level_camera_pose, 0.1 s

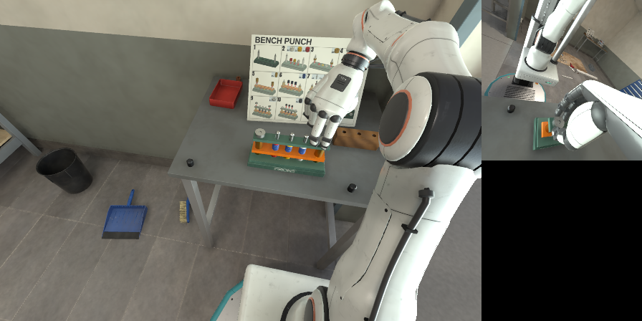R 247 467 461, 0 100 -1, -66 -1 -75, 22, tips 21 44 176, 34 88 178, 8 87 178, -14 61 79, -31 60 72. Base. Camera 597, 0 78 63, 100 0 0
R562617365500600499434499425022t500500500i500500500m500500500r500500500l500500500 B500500500

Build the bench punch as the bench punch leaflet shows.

R562617365500600499434500425020t500499500i500501500m500501500r499500500l501500500
